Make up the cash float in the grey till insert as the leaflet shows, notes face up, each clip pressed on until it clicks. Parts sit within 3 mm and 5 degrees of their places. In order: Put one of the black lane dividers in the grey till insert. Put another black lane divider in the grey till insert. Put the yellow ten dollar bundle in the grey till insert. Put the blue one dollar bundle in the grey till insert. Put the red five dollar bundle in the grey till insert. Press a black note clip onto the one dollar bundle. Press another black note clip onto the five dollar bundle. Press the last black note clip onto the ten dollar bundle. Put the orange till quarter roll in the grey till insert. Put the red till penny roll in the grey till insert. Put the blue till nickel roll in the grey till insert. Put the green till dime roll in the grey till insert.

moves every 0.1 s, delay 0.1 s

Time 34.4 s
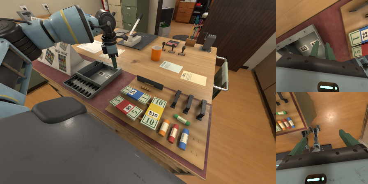C549 R587543237500600501585500447110e605494162 L466583370500600500531500405022e403533327 E532549

L531499489500515499500
L530500489500515500500
L530499489500515500500
L531499489500516500500
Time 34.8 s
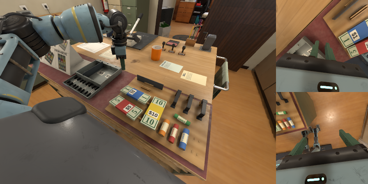C549 R587543237500600501585500447110e605493162 L479582365500600500509500400022e411531330 E532549

L531500489500516500500
L530499488500515500500e524495505
L530499488500515499500
L530499489500515499500
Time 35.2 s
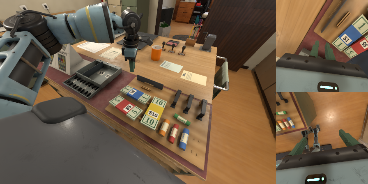C549 R587543237500600501585500447110e605493162 L493582360500600500485500401022e421529333 E532549

L530501489500515500500
L530502488500514500500
L530505488500513500500
L529507488500512500500
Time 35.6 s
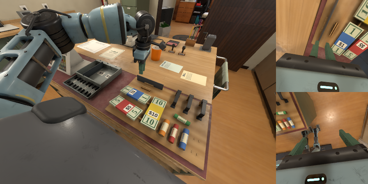C549 R587543237500600501585500447110e605494162 L506582355500600500463500407022e432529334 E532549

L525513489500510500500e522503501
L519519491500508500500
L511523495
L503527498
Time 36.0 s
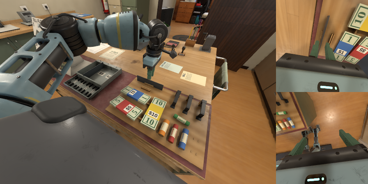C549 R589538232500600501585500447110e607488157 L520583346500600500449500414022e445527331 E532549

L501522500500500499500
L500517500
L500509500
hold
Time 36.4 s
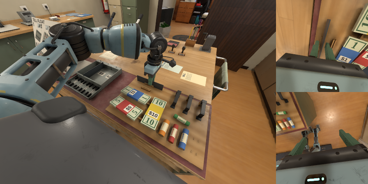C549 R589539232500600501585500447110e608488157 L521593345500600500448500415022e446531331 E532549

hold
L500500500500500500478
hold
hold
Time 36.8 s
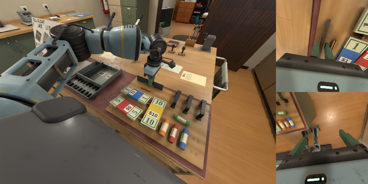C549 R589539232500600501585500447110e608488157 L521594345500600500448500415011e446532331 E532549

hold
hold
hold
L500493500
L499486500
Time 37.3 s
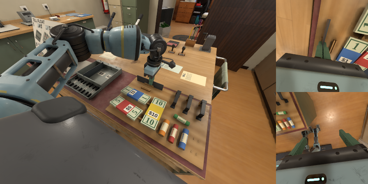C549 R589539232500600501585500447110e608488157 L521594345500600500448500415002e446532331 E532549

L498479500
L495477501500499500500
L487479505500494500500
L478485508500488501500
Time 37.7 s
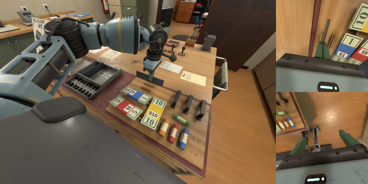C549 R590539232500600501585500447110e608488157 L520585346500600500449500414002e444528331 E532549

L472489510500485501500
L470490510500485500500
L470491510500485500500
L471493510500485500500
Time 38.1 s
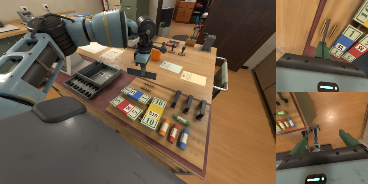C549 R589539232500600501585500447110e608488157 L508580350500600500469500405002e434526330 E532549

L473496510500485500500e477497496
L475499508500485500500
L476501508500485500500
L476502508500484501500
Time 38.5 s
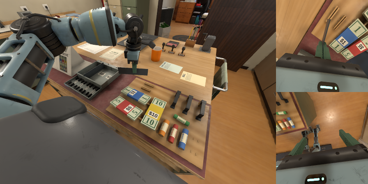C549 R589543234500600501585500448110e608492159 L494582355500600500493500400002e423530329 E532549

L476500507500485501500
L476500507500485500500
L475500507500484500500
L475500508500485500500
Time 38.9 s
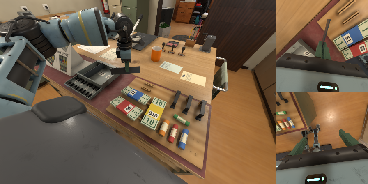C549 R589543234500600501585500448110e607492159 L483582359500600500516500401002e414531327 E532549

L476500508500485500500
L476500508500485500500
L476500508500485500500
L476500508500485500500e486499493
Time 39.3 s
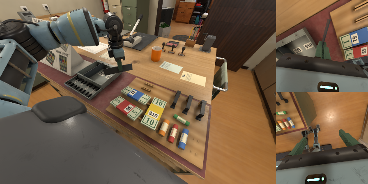C549 R589542234500600501585500448110e608492159 L473582362500600500538500408002e407532325 E532549

L476500508500484500500
L476500507500484500500
L476499508500485500500
L476500508500485501500
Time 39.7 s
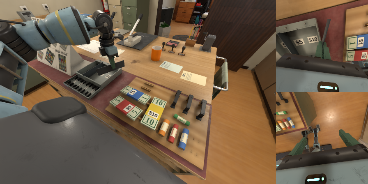C549 R589538231500600501585500447110e607488156 L464578364500600500558500419002e401529321 E532549

L476500508500485501500
L476500508500485500500
L476501508500484500500
L476502508500485500500
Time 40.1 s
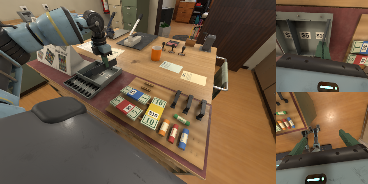C549 R589538231500600501585500447110e607488157 L454578368500600500575500434002e396530318 E532549

L480508507500488500500
L484513506500491500500
L490515505
L495514503
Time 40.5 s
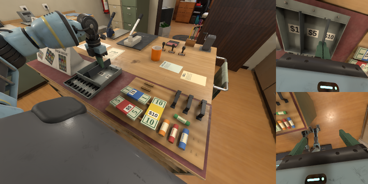C549 R589538232500600501585500447110e608488157 L446582371500600500585500447002e392532316 E532549

L499509500
hold
hold
L500500500500499500500
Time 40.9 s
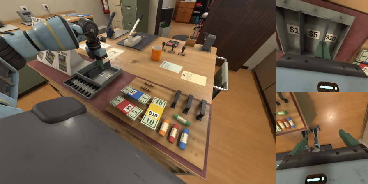C549 R589538231500600501585500447110e608488157 L445585371500600500585500447002e392534315 E532549

hold
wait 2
L500500501
L500501501
L500501501
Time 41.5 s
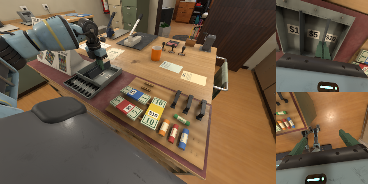C549 R589538231500600501585500447110e608488157 L445585371500600500585500448002e392534315 E532549

L500501500
hold
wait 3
L500501500
L500502500
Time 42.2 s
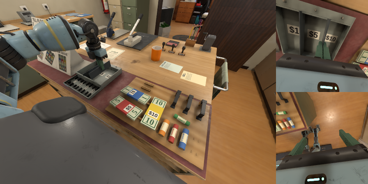C549 R589538231500600501585500447110e608488157 L445586371500600500585500448002e392534315 E532549

hold
L500501500
L500501501
L500502501
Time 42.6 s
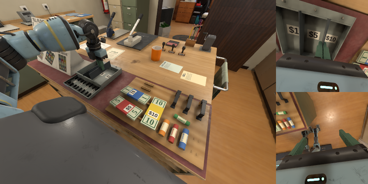C549 R589538231500600501585500447110e608488157 L445586371500600500585500448002e392534315 E532549

hold
L500502500
L500502500
L500503500
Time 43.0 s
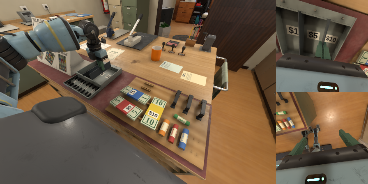C549 R589538231500600501585500447110e608488157 L445587371500600500585500448002e392534316 E532549

L500503500
L500503500
L500504500
L500504500e500497500
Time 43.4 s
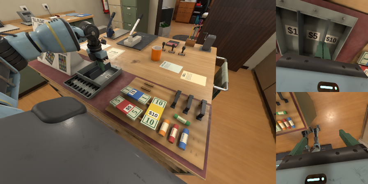C549 R589538231500600501585500447110e608488157 L445589371500600500585500448002e392535316 E532549

L500504500
L500505500
L500506500
L500504500
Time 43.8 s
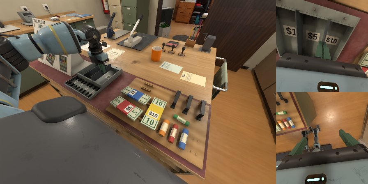C549 R589543234500600501585500448110e608492159 L443595372500600500586500449002e390538316 E532549

L500504500
L500504500
L500504500
L500503500
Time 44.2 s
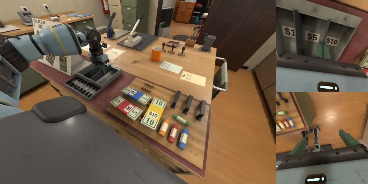C549 R589543234500600501585500448110e608492159 L443597372500600500586500449002e390539316 E532549

L499503500
hold
L500502500
hold
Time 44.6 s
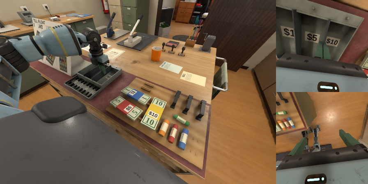C549 R589543234500600501585500448110e607492159 L443598372500600500586500448002e390539316 E532549

L500501500
hold
L499501500
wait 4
L500501500
hold
L500501501
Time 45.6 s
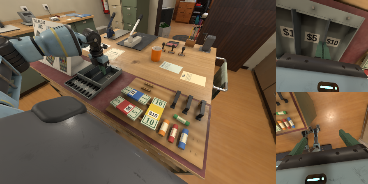C549 R589543234500600501585500448110e607492159 L443599372500600500586500448002e390539316 E532549

L500500500
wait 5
L499500500500500500520
hold
hold
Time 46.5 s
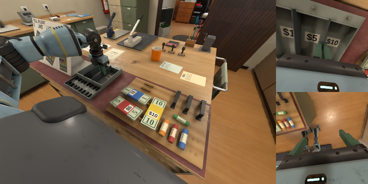C549 R589543234500600501585500448110e607492159 L443599372500600500586500448013e390539316 E532549

hold
hold
hold
Re499506500 L500494500e500504501
L500486500500500500503
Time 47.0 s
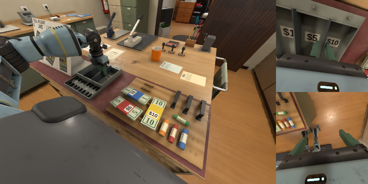C549 R589543234500600501585500448110e608492159 L443599372500600500586500449022e390539316 E532549

L501478500
L503473500500500500504
L506478494500500501500
L512482488500500501504
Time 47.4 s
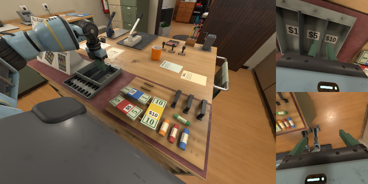C549 R587543237500600501585500447110e605493162 L442590375500600500586500448029e389539320 E532549

L518490482
L523496478500500500505
L525499476
L525500476500500500504
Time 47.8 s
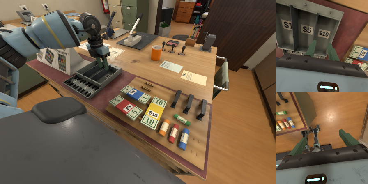C549 R587543237500600501585500447110e605493162 L449585368499600500586501448038e390538320 E532549

L525500476
L525499476499500500505e509494505
L526499476
L526499476500499499504
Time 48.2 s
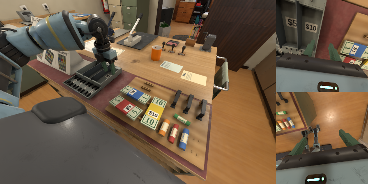C549 R587543237500600501585500447110e605493162 L460585358499600500586501448047e393537322 E532549

L526500476
L525500477500500500505
L525500476499500500500
L525499476499499500504e516492507
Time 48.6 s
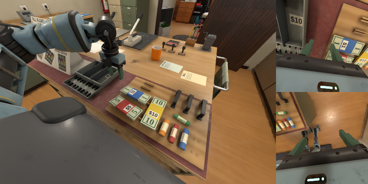C549 R587543237500600501585500447110e605493162 L471585348499600501586501449056e398535325 E532549

L525499476
L525499476500500500505
L525500476
L525500476500500500504
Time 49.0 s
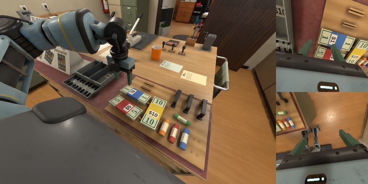C549 R587542236500600501585500447110e605493162 L482584337499600500586501450065e406531328 E532549

L526500476
L526500476500499499505
L525500476e526491505
L524500476500500500504
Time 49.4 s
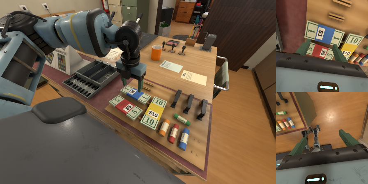C549 R587542236500600501585500447110e605493162 L493584326499600500587501450074e417529332 E532549

L525500476
L526502475499500500500
L526503476
L525506477
